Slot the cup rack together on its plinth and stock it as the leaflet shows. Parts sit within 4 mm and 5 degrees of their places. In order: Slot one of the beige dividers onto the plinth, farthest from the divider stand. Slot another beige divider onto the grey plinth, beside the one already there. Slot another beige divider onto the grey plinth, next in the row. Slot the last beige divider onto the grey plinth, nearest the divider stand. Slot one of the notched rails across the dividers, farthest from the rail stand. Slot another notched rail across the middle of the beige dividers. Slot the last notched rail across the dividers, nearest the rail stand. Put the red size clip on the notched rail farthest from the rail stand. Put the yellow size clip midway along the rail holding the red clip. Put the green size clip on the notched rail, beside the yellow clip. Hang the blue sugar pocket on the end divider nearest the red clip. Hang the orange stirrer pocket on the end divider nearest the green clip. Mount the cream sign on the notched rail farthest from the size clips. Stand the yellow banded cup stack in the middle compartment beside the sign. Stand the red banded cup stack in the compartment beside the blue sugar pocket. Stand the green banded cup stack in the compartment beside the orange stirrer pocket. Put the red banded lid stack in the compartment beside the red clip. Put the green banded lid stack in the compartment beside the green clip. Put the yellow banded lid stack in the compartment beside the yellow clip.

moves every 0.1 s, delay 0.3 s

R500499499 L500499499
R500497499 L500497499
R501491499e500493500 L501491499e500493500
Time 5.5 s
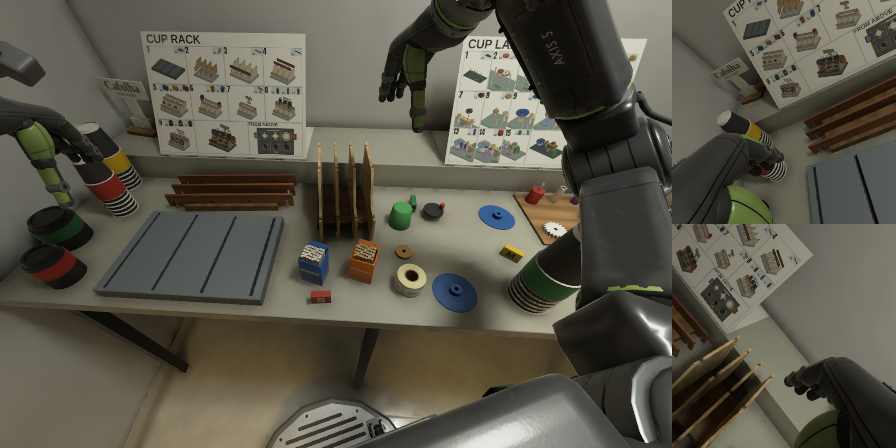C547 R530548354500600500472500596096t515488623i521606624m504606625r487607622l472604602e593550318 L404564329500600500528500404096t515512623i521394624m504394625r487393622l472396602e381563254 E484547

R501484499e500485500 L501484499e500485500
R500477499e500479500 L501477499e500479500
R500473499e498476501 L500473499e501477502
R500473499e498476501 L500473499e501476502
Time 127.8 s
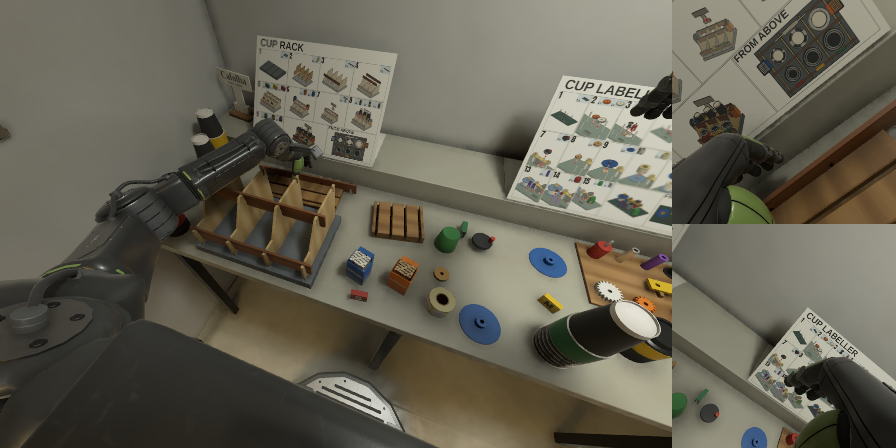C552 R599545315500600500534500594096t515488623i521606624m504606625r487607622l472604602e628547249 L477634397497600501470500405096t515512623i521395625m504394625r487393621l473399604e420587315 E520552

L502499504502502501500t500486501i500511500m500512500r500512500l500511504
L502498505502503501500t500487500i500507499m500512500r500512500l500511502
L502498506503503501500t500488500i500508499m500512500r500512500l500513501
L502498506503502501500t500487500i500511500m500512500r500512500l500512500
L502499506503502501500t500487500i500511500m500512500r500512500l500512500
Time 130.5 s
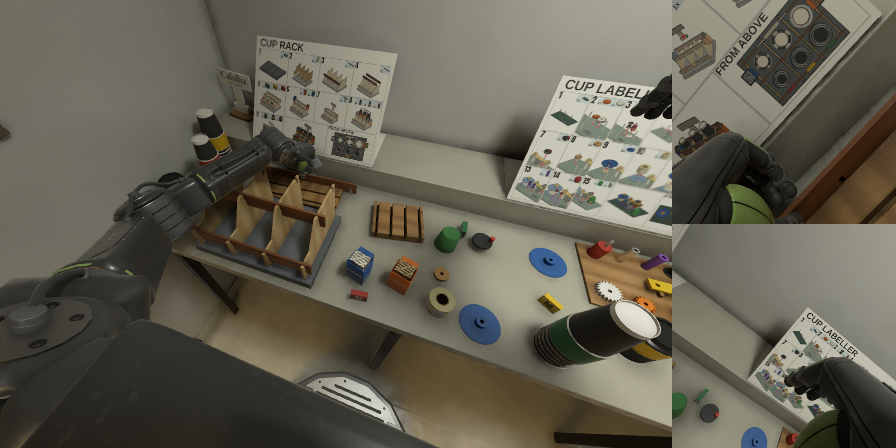C552 R599545315500600500534500594096t515488623i521606624m504606625r487607622l472604602e628547249 L479640406494599515456511411014t515467624i521439625m504438625r487437622l473436609e425589316 E520552

hold
L500500499
hold
hold
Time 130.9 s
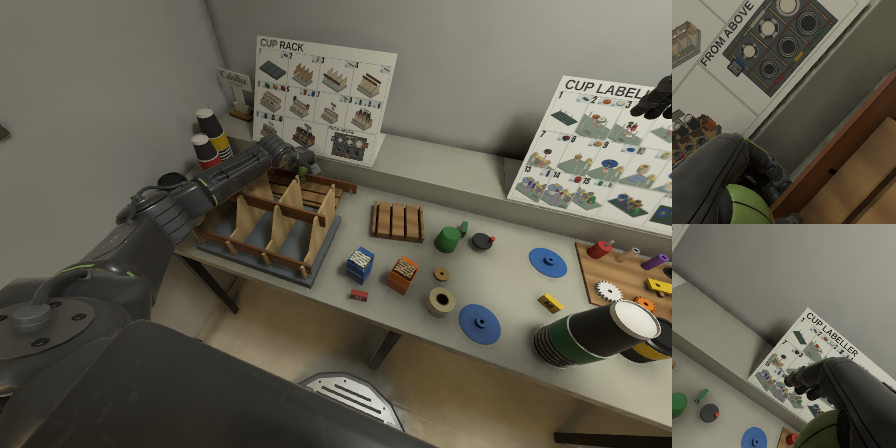C552 R599545315500600500534500594096t515488623i521606624m504606625r487607622l472604602e628547249 L479644406494599515455510412014t515468624i521438625m504438625r487437622l473436609e426590316 E520552

Lt500495500i500504500m500504500r500505500l500505500
L500499499
Lt500494500i500505500m500504500r500505500l500505500
Lt500495500i500505500m500504500r500505500l500505500
Lt500495500i500505500m500504500r500505500l500505500
Lt501500499i500500499m500504500r500505500l500505500
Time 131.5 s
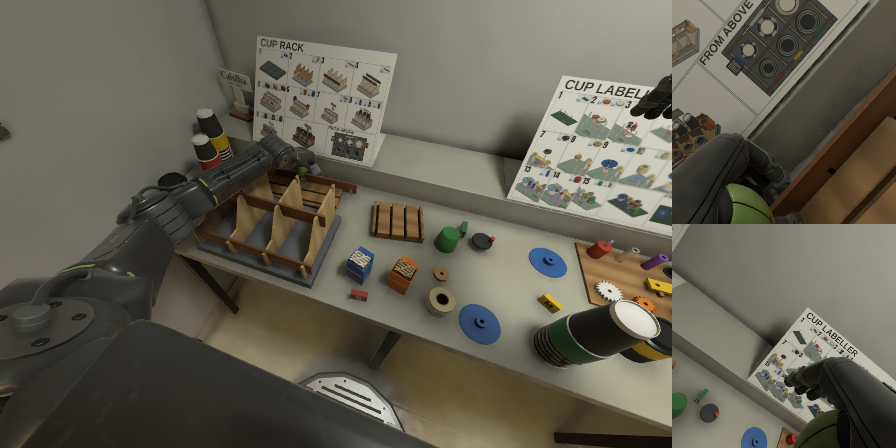C552 R599545315500600500534500594096t515488623i521606624m504606625r487607622l472604602e628547250 L479644406494599515455510411009t515465625i521441625m504441625r487441622l473440609e426590316 E520552

Li500499499m500505500r500504500
Lt501490497i500506498m500501499r500504500l500503500
Lt502474491i499514496m500504498
Lt504462482i499521492m500507495
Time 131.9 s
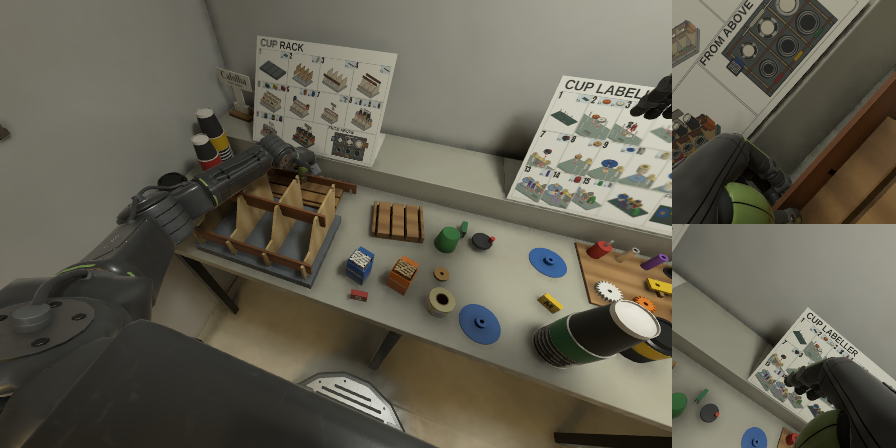C552 R599545315500600500534500594096t515488623i521606624m504606625r487607622l472604602e628547249 L479644406494599515455510411004t515463625i521443626m504445625r487447622l473445609e426590316 E520552

Lt505459477i498523489m500510494r501507496
L500497499t505461478i500524489m501511494r502509496
L500494499t505462478i502524488r502509496
L500489499r502508496e498493503
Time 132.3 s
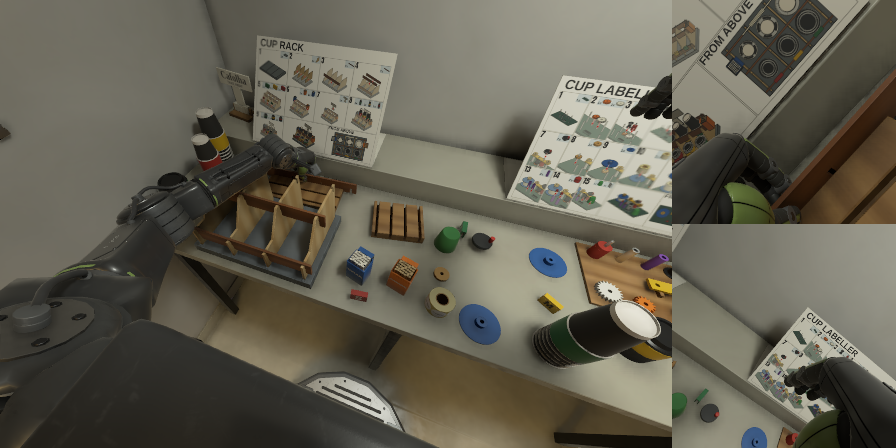C552 R599545315500600500534500594096t515488623i521606624m504606625r487607622l472604602e628547249 L479644406494599515455510411000t515460624i519444626m504445625r487448623l473448609e426590316 E520552

L499482499i498524488m500510495
L499477499
L501477499
L500477500t501462478r501505498
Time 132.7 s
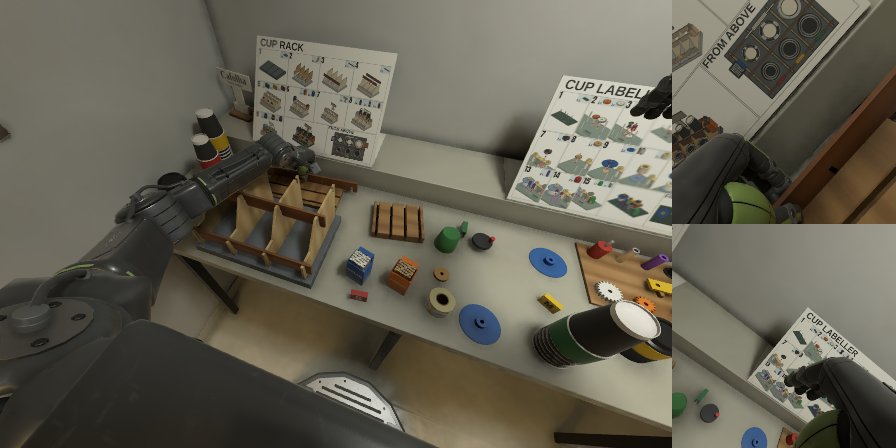C552 R599545315500600500534500594096t515488623i521606624m504606625r487607622l472604602e628547249 L479642406494599515455510412000t517459624i521444626m505446625r487449622l473448609e425589316 E520552

L499476499
L499472497500501500500
L499467496500502500500
L497461495500502500500
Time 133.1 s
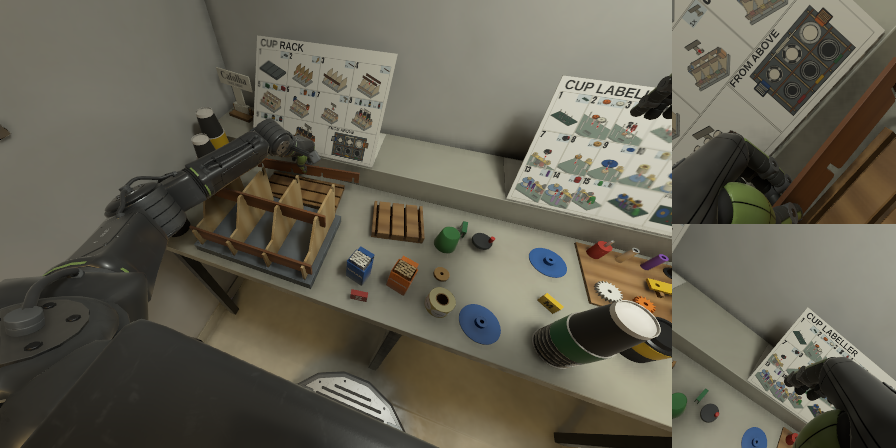C552 R599545315500600500534500594096t515488623i521606624m504606625r487607622l472604602e628547249 L479633406494599515455510411000t517459624i521444626m504447625r488451621l473448609e423586317 E520552

L496455493500502499500
L495453490500502500500t500462479i498525488
L494453487500502500500
L491460479
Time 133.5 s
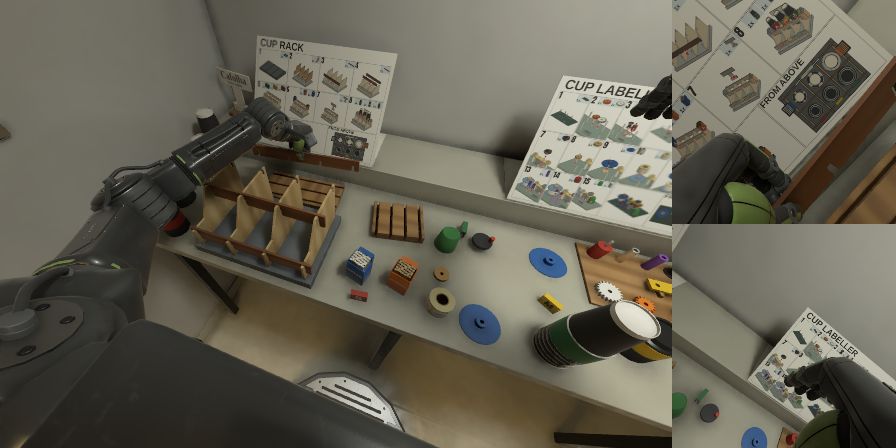C552 R599545315500600500534500594096t515488623i521606624m504606625r487607622l472604602e628547249 L478620405494599515453511412000t517459624i521444626m504447625r488451622l473448609e420581318 E520552

L486474467499501500500e473488487
L483488460499501500500
L482496459t499463478m501509495r501506497
L483500462
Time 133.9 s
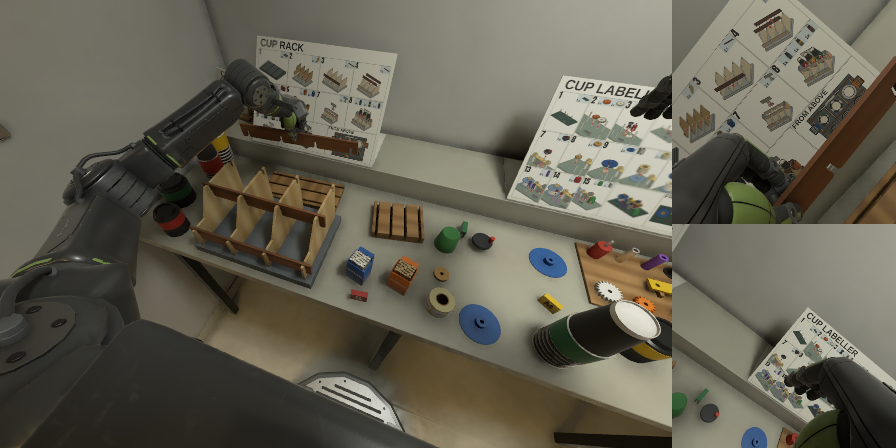C552 R599545315500600500534500594096t515488623i521606624m504606625r487607622l472604602e628547249 L475601399495599516451511414000t517459624i521443626m504447625r488451622l473448609e414574317 E520552

L486502468
L490505477
L494510487t498463479i498526487
L497513494
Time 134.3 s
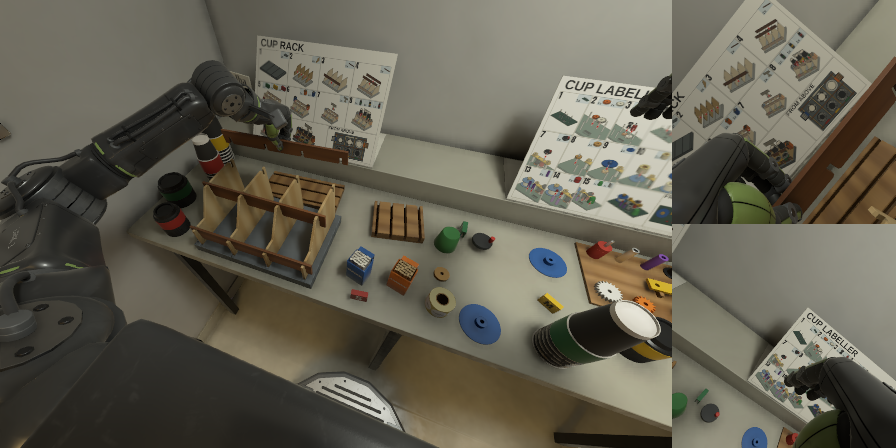C552 R599545315500600500534500594096t515488623i521606624m504606625r487607622l472604602e629547249 L468598383495599516450511414000t517459624i521443626m505447625r488451622l473448609e401571308 E520552

L499511498
L500506499
hold
hold
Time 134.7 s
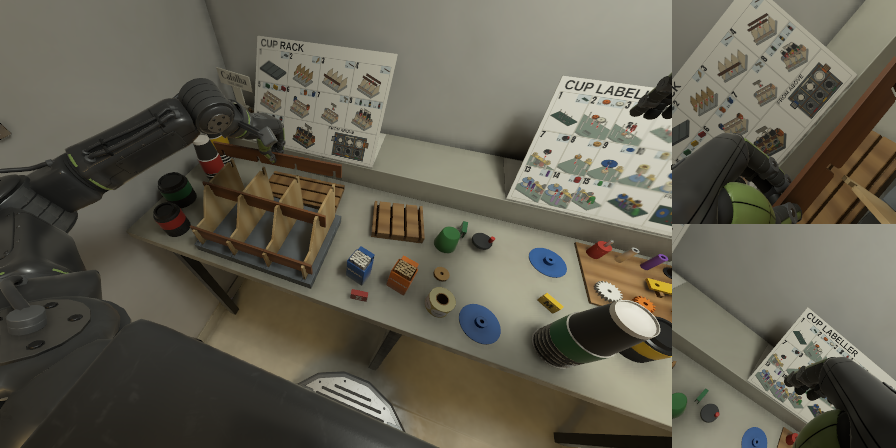C552 R599545316500600500534500594096t515488623i521606624m504606625r487607622l472604602e629547250 L465602376495599515450511414000t517459624i521443626m505447625r488451622l473448609e396570302 E520552

hold
L500499499t497463480m500508496
L500500499499501500500
hold
L500500500499501501500
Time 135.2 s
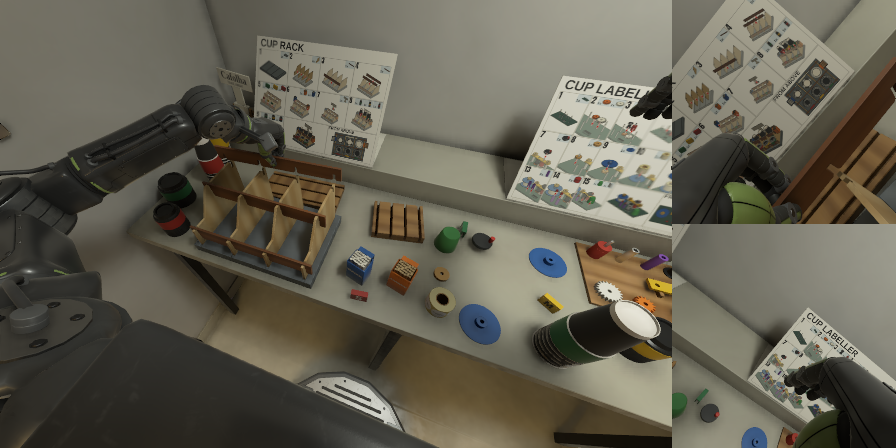C552 R599545315500600500534500594096t515488623i521606624m504606625r487607622l472604602e629547250 L465604376495599515450511414000t517459624i521443626m505447625r488451622l473448609e395570302 E520552

L500500500499502501500
L500500499
L500500499499501500500t496463479
L500501499499501500500
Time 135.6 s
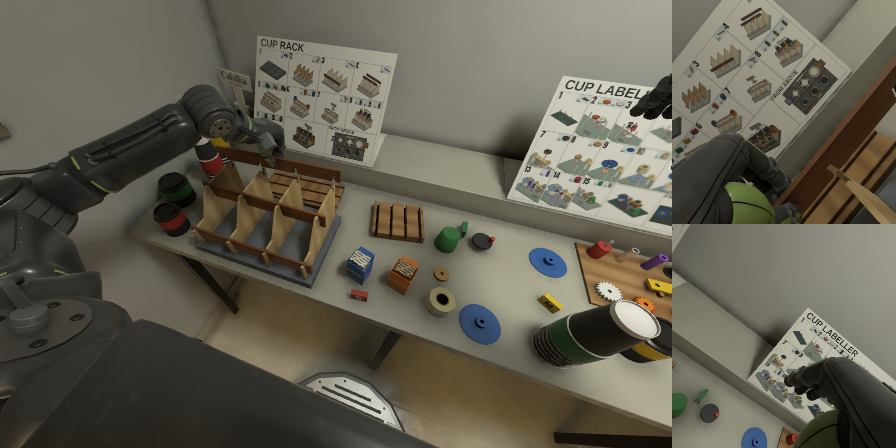C552 R599545315500600500534500594096t515488623i521606624m504606625r487607622l472604602e629547250 L465605377495599514449509414000t516459625i521444626m504447625r488451622l473448609e396570302 E520552

L500501500499501501500
L500501500499501501500
L500500499499501500500
L500500499499502500500
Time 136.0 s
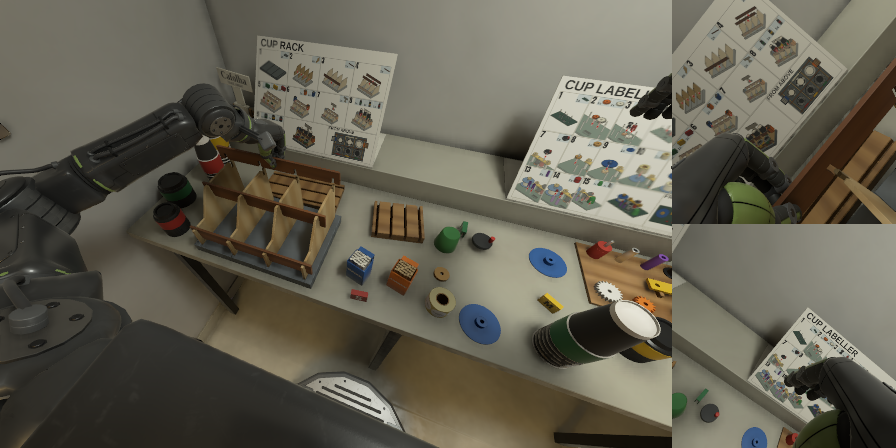C552 R599545315500600500534500594096t515488623i521606624m504606625r487607622l472604602e629547250 L465605377495599512447508415000t516459625i521444626m504447625r488451622l473448609e396571303 E520552

L499500499
L499500500499501500500
L499501499498501501500
hold
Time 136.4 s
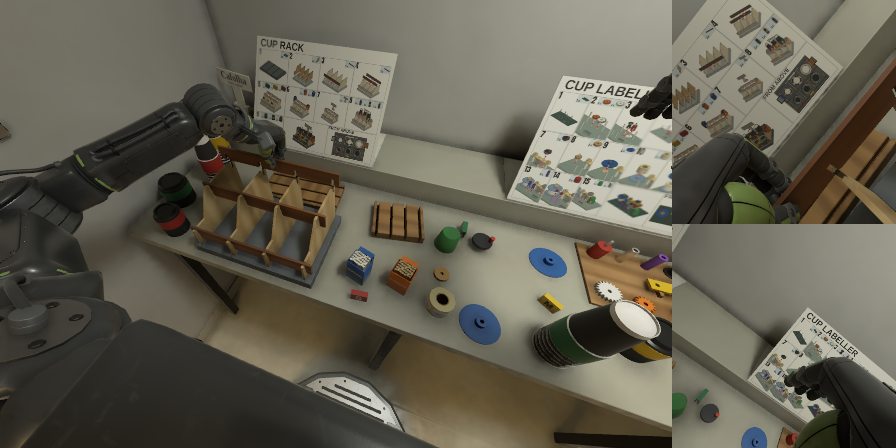C552 R599545315500600500534500594096t515488623i521606624m504606625r487607622l472604602e629547249 L465606377494599510445506417000t516459625i521444626m504446625r488451622l473448609e396571303 E520552

L501499499t495464479i498527486
hold
hold
hold
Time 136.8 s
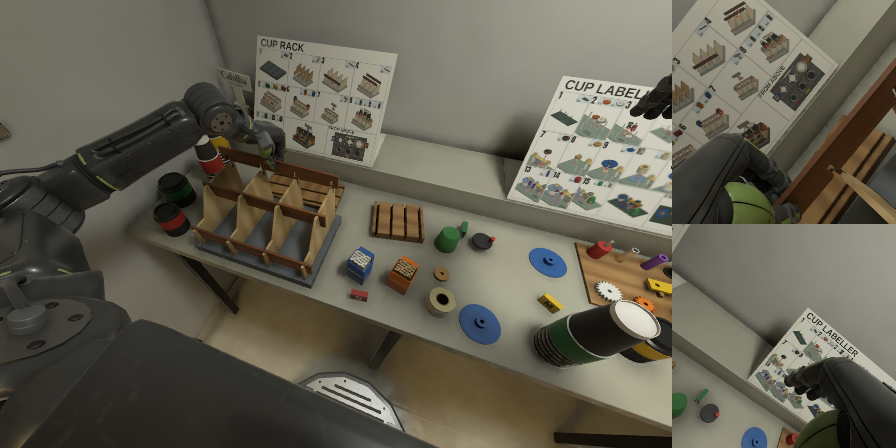C552 R599545315500600500534500594096t515488623i521606624m504606625r487607622l472604602e629547250 L465607377494599508444503417000t516459625i521444626m504446625r488450622l473448609e397571303 E520552

hold
hold
L500499499499499500500
L501500498499498500500
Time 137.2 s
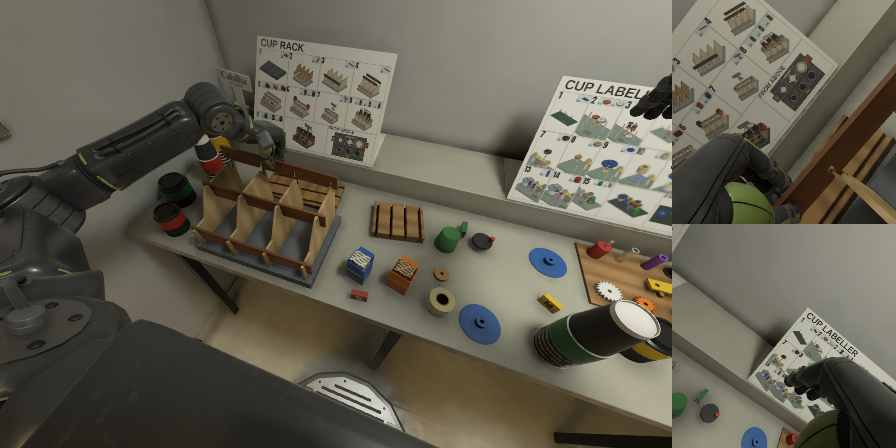C552 R599545315500600500534500594096t515488623i521606624m504606625r487607622l472604602e629547250 L465607377494599508444503417000t516460625i521444626m504447625r488450622l473448609e397571304 E520552

hold
L501500499500499500500
L500499499
hold
hold
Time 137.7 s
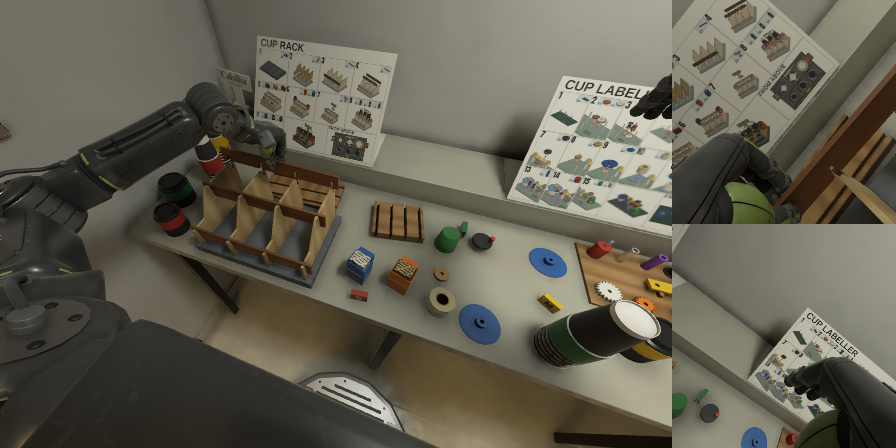C552 R599545315500600500534500594096t515488623i521606624m504606625r487607622l472604602e629547249 L465607377494600507446503416000t516460625i521444626m504447625r488450622l473448609e397571304 E520552

hold
L500499499500499500500
hold
L501500499500499501500
L501500499500499501500
L501500498500499500500
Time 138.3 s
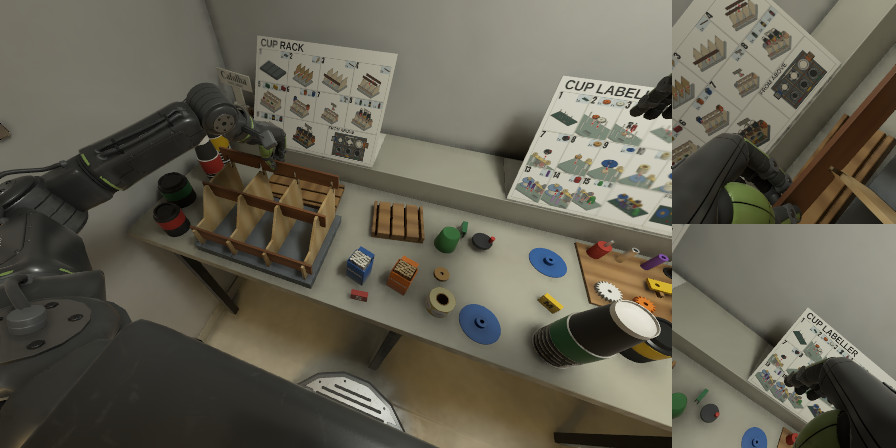C552 R599545315500600500534500594096t515488623i521606624m504606625r487607622l472604602e629547250 L465608377494600507447503415000t516460625i521444626m504447625r488450622l473448609e398571304 E520552

L500500498500499500500
L500501499
L500502499
L500503499
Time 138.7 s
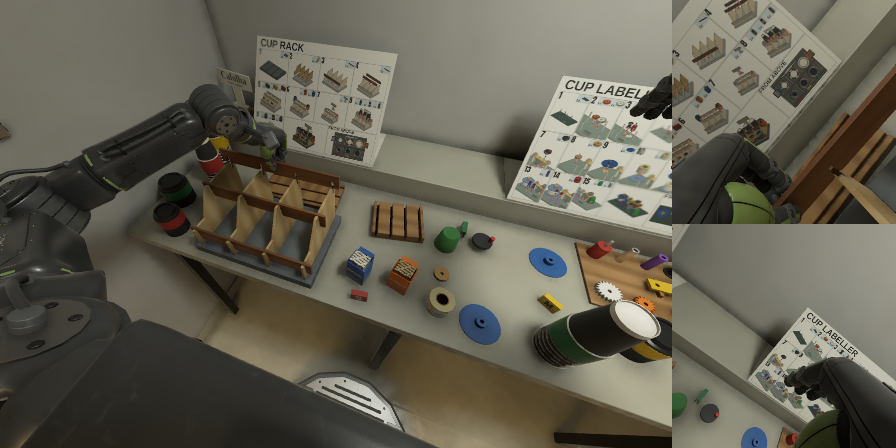C552 R599545315500600500534500594096t515488623i521606624m504606625r487607622l472604602e629547249 L465608377493600507448502415000t516460625i521444626m504447625r488450622l473448609e398572304 E520552

L500503499
L500503499
L500503499
hold
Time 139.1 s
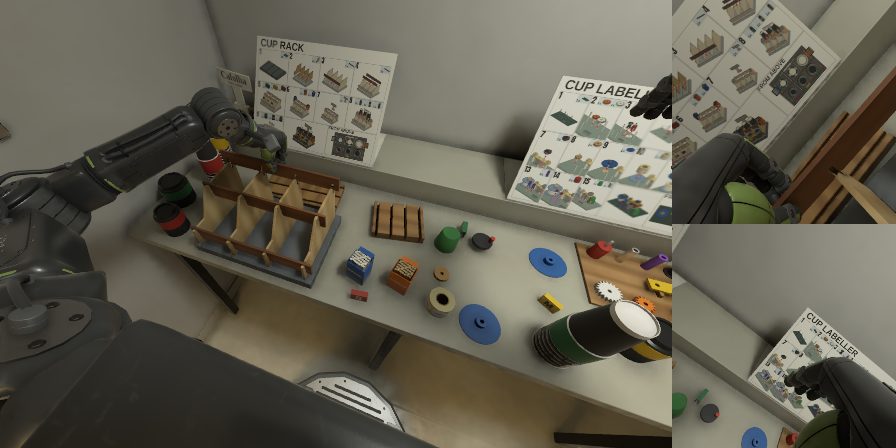C552 R599545315500600500534500594096t515488623i521606624m504606625r487607622l472604602e629547250 L465609377493600507448502415000t516460625i521444626m504447625r488450622l473448609e398572304 E520552

hold
hold
L500500498
L500501498
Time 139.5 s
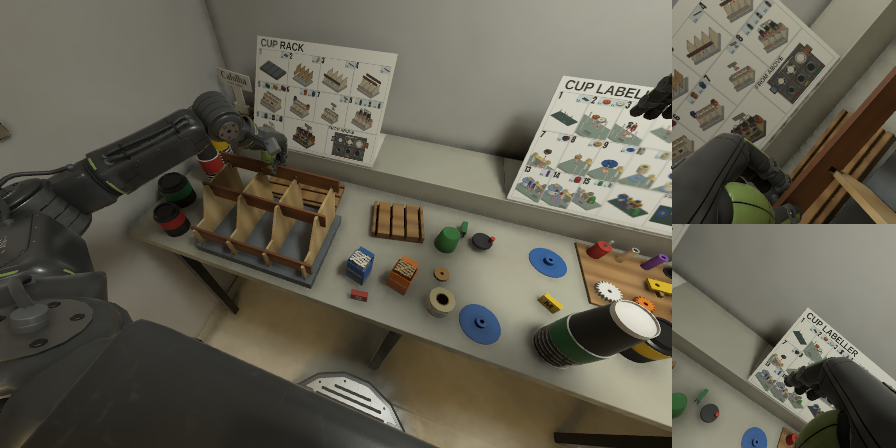C552 R599545315500600500534500594096t515488623i521606624m504606625r487607622l472604602e629547250 L465611377493600507448502414000t516460625i521444626m504447625r488450622l473448609e398573304 E520552

L500502499
L500503499t495464480i497527486m500507497
L500503499
L500503499
L500503498
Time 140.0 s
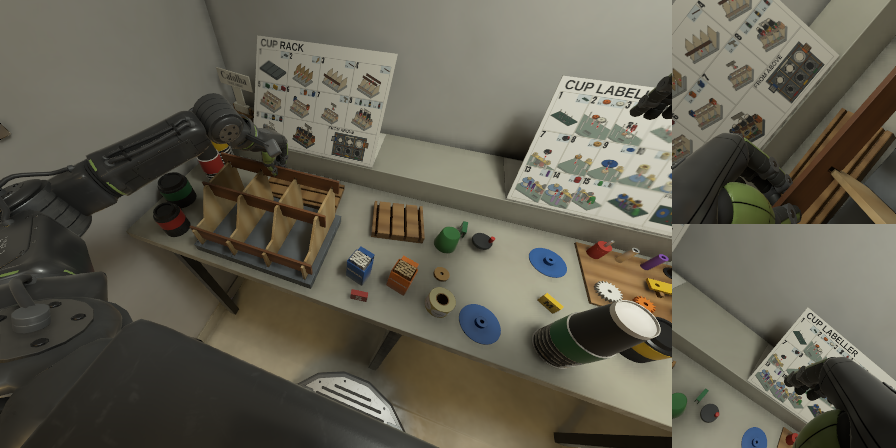C552 R599545315500600500534500594096t515488623i521606624m504606625r487607622l472604602e629547249 L465612377493600507448502414000t515460625i521444626m504447625r488450622l473448609e398573304 E520552

L500502498
hold
L500500499
hold
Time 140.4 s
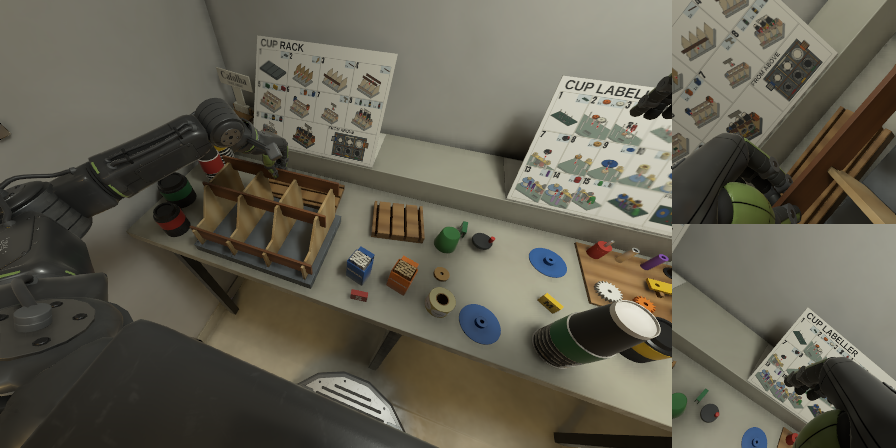C552 R599545315500600500534500594096t515488623i521606624m504606625r487607622l472604602e629547249 L465614377493600507448502414000t515460625i522444626m504446625r487450622l473448609e398573304 E520552

hold
hold
L500500499501500501500
hold
L501499499501499501500i497528485m501508496r501508496
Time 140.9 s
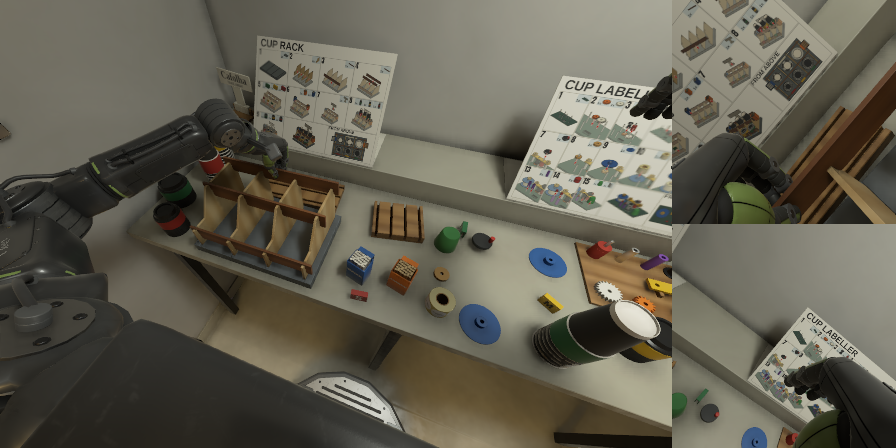C552 R599545315500600500534500594096t515488623i521606624m504606625r487607622l472604602e629547250 L465614377493600507448502414000t515460625i522444626m504446625r487450622l473448609e398574304 E520552

hold
L500498498500500501500
L500498498500500502500m500507497r502507497
hold
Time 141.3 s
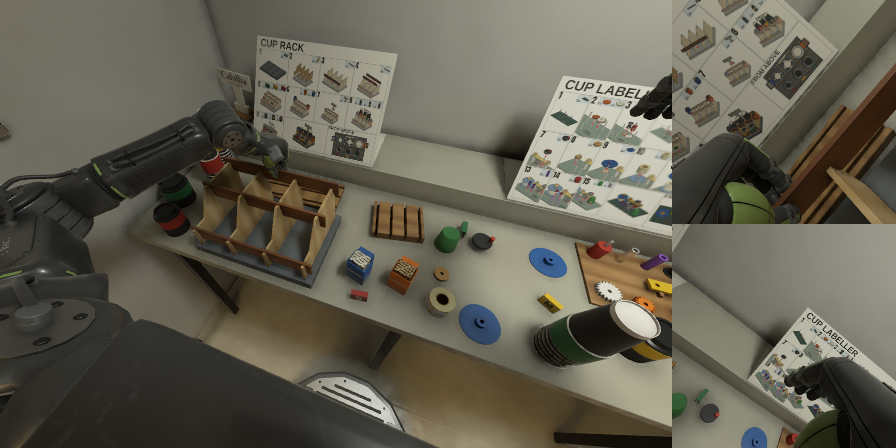C552 R599545315500600500534500594096t515488623i521606624m504606625r487607622l472604602e629547249 L465615377492599508449502414000t515460625i521444626m504446625r487450622l473448609e398574304 E520552

L500498499501500501500
L500498499
L500499499501499501500
hold
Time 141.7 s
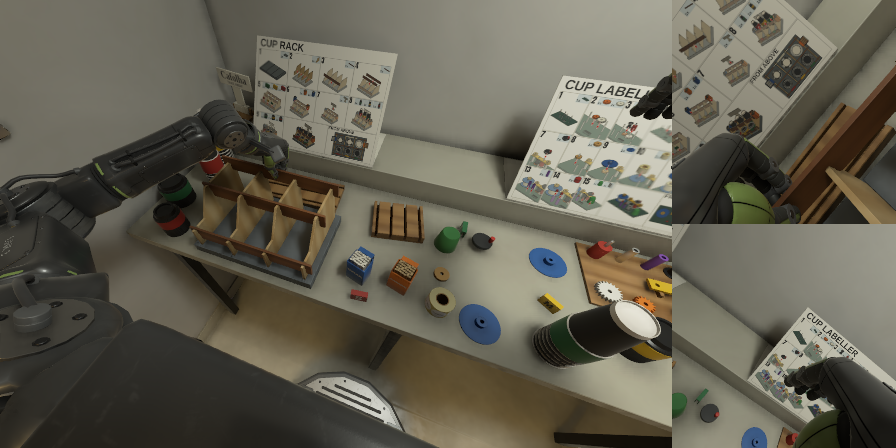C552 R599545315500600500534500594096t515488623i521606624m504606625r487607622l472604602e629547249 L465614377490599507449501414000t515460625i521444626m504446625r487450622l473448609e398574304 E520552

hold
hold
hold
L501499499
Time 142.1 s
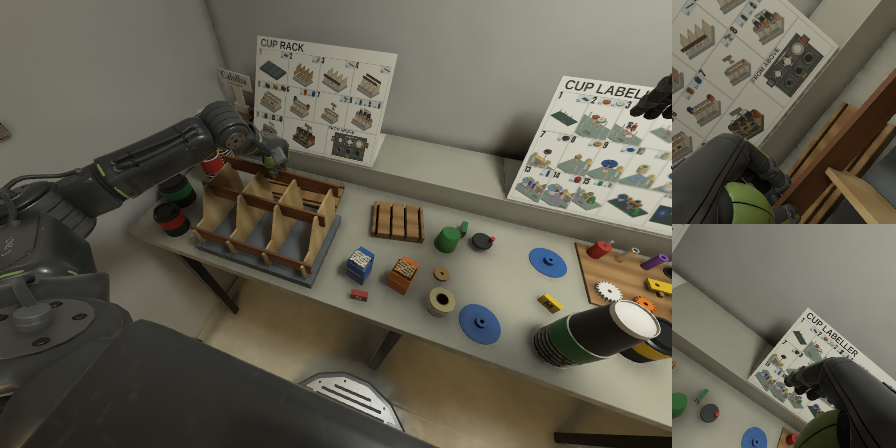C552 R599545315500600500534500594096t515488623i521606624m504606625r487607622l472604602e629547250 L465614377489599508450502413000t515460625i521444626m504446625r487450622l473448609e399574304 E520552

hold
L500500499500500499500
L500500499
L500500500499500499500
L501500500
hold
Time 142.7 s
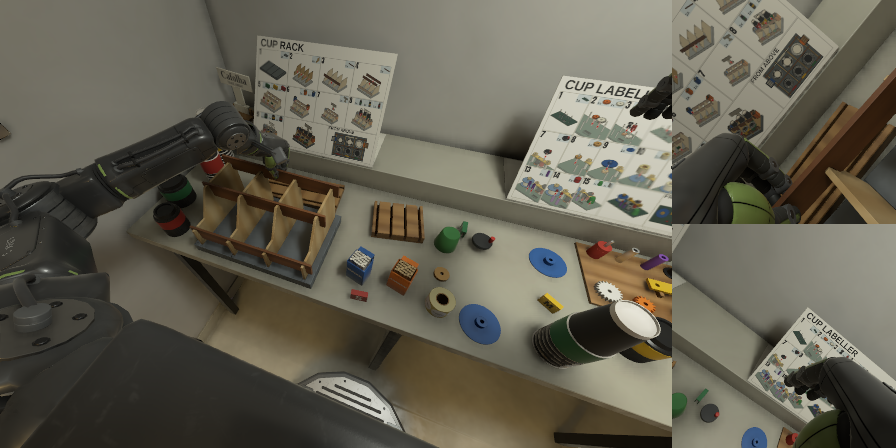C552 R599545315500600500534500594096t515488623i521606624m504606625r487607622l472604602e629547250 L465615377489599508450502413000t515460625i521445626m504446625r487450622l473448609e399574304 E520552

hold
L500500499
hold
L500499499
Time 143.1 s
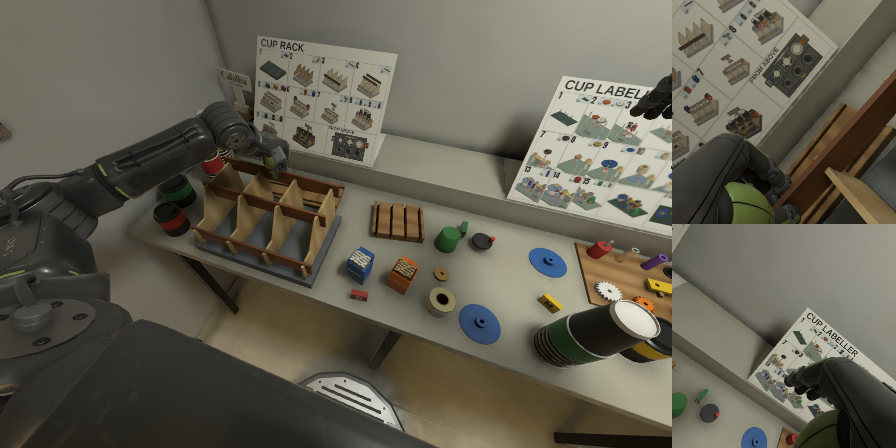C552 R599545315500600500534500594096t515488623i521606624m504606625r487607622l472604602e629547250 L465615377490599507450501413000t515460625i521445626m504447625r487450622l473448609e399574305 E520552

hold
L500500499500501499500
L500502499
L499503499
L500503500
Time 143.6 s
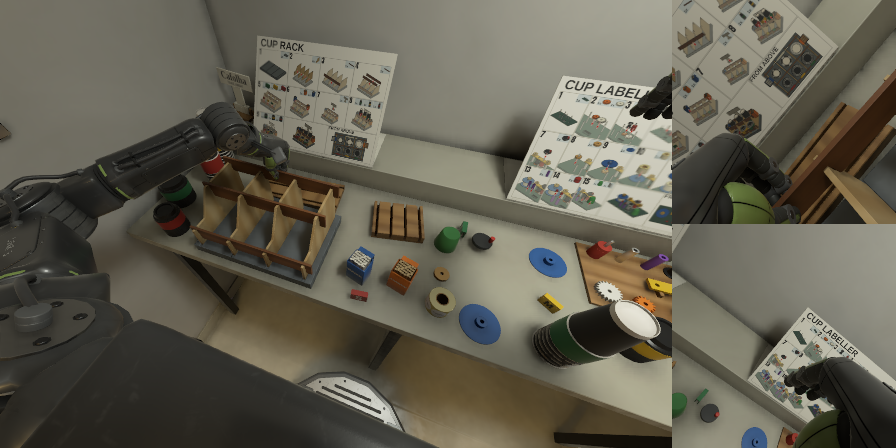C552 R599545315500600500534500594096t515488623i521606624m504606625r487607622l472604602e629547250 L465616377490599507450501413000t515460625i521445626m504447625r487450622l473448609e399574304 E520552

L500503500
L500502499500500499500
L500501499
hold
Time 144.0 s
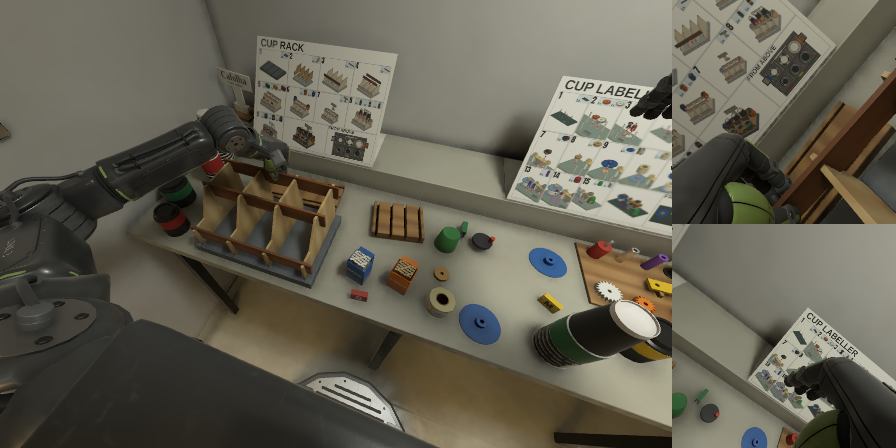C552 R599545315500600500534500594096t515488623i521606624m504606625r487607622l472604602e629547250 L465617377491599507449502414000t514460625i521445626m504447625r487450622l473448609e399575304 E520552

hold
Lt497480492i499515494m501504498r501504498
Lt500501500i500501500m500501500r500501500
Lt500502500i500498500m500498500r500498500l500498500
Lt499504500i500496500m500495500r500495500l500495500
Lt499509499i500490499m500490500r500489500l500488500
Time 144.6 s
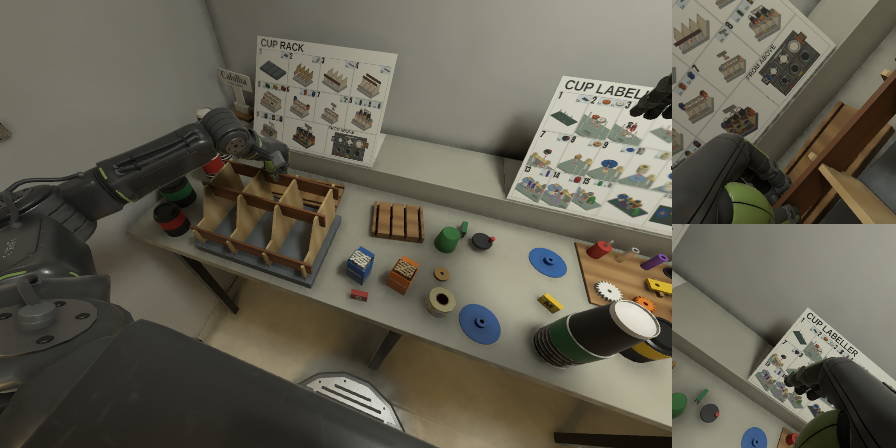C552 R599545315500600500534500594096t515488623i521606624m504606625r487607622l472604602e629547250 L465618377492599507450502414000t515461625i521445626m504447625r487450622l473448609e398575304 E520552

Lt500511499i500489499m500490500r500487499
Lt500507499i500495500r500490499
Lt501502500l500494500
Lt500499500
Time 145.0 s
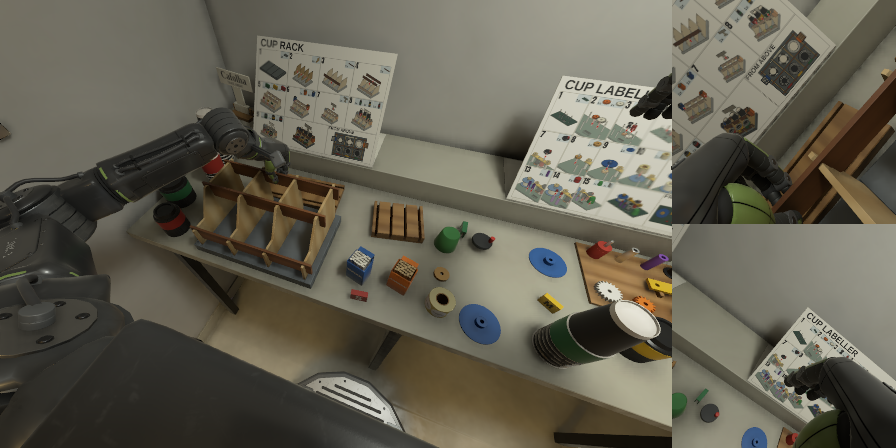C552 R599545315500600500534500594096t515488623i521606624m504606625r487607622l472604602e629547250 L465618377492599507449502414010t514466625i521440626m504442625r487445622l473443609e398575304 E520552

hold
Lt500499500
hold
hold
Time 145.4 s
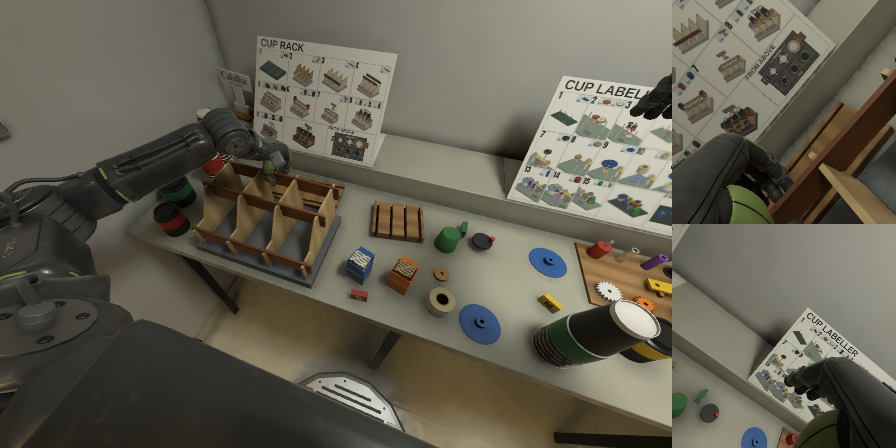C552 R599545315500600500534500594096t515488623i521606624m504606625r487607622l472604602e629547250 L465618377492599507449502414023t515472624i521435626m504435625r487435621l473433609e398575304 E520552

L500495499
L501491499
L500484499
L500478499e500491504
L499474499
L499472498
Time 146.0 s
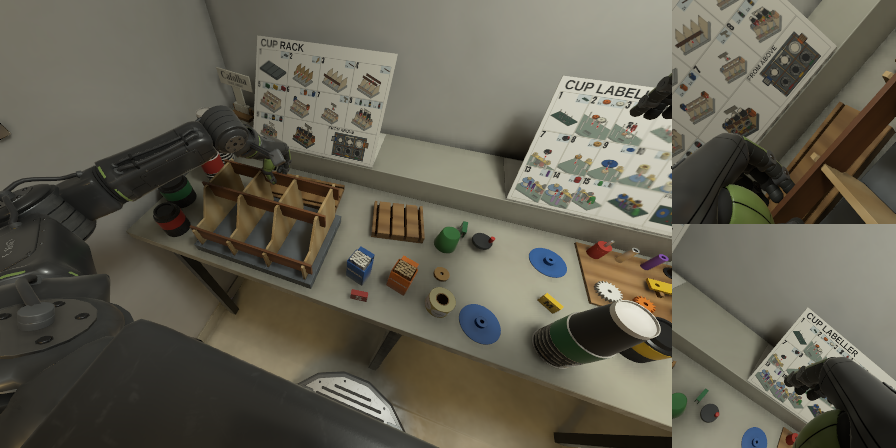C552 R599545315500600500534500594096t515488623i521606624m504606625r487607622l472604602e629547250 L465617377492599507449502414022t515471624i521435626m504435625r487435621l473432609e398575304 E520552

L501472496500502501500
L503476492501505501500
L507485487503509501500
L508494483504512502500
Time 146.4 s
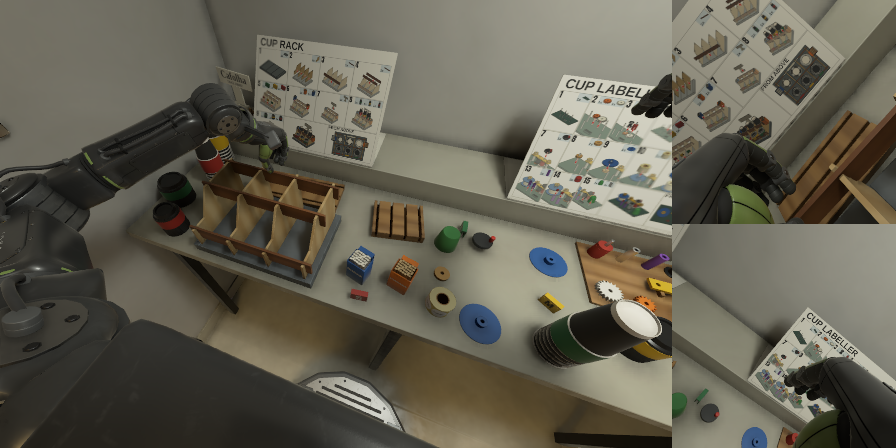C552 R599544315500600500534500594096t515488623i521606624m504606625r487607622l472604602e628547250 L465608377492599507450502414022t515471624i521435626m504435625r487435621l473432609e398570305 E520552

L509500479504514502500
L508503477505515502500
L509503476505515502500
L509503477505515502500
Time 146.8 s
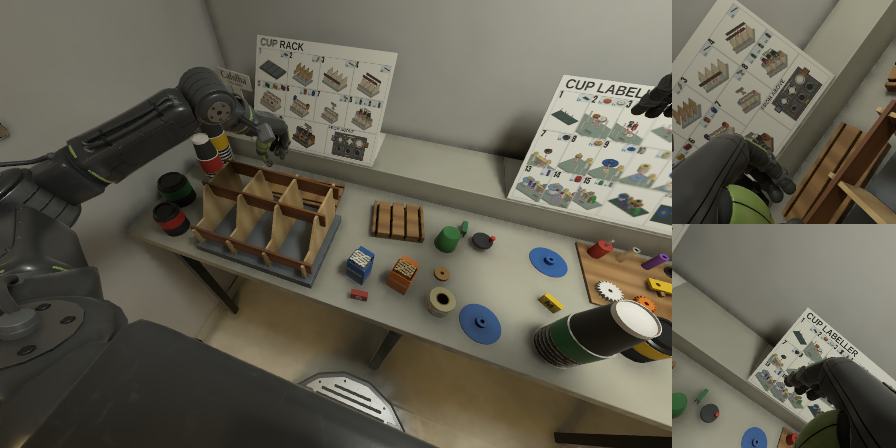C552 R599544315500600500534500594096t515488623i521606624m504606625r487607622l472604602e628547250 L467600373491599511441504419022t515471624i521435626m504435625r487435621l473432609e397568304 E520552

L509503477505516502500
L510504476505516502500
L509503476505515502500
L509502477504515503500
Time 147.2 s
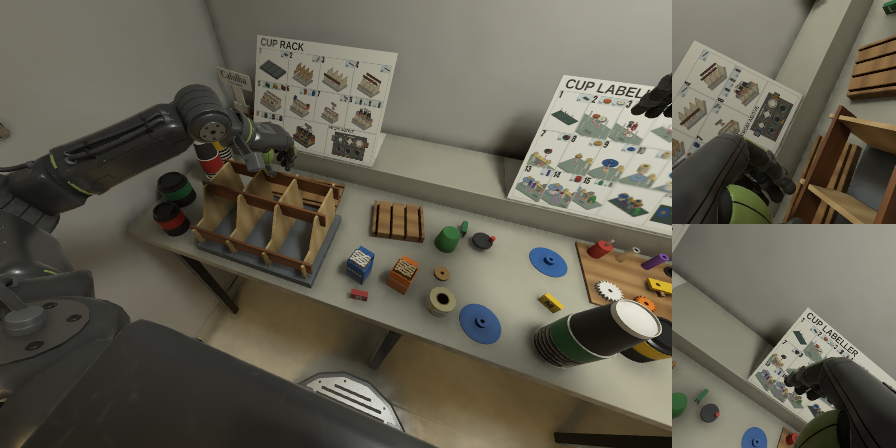C552 R599544315500600500534500594096t515488623i521606624m504606625r487607622l472604602e629547250 L471601364491597522423507436022t515471624i521435626m504435625r487435621l473432609e392567299 E520552

L509502477504516503500
L509502477505516502500
L509503477505515502500
L509504477505515502500
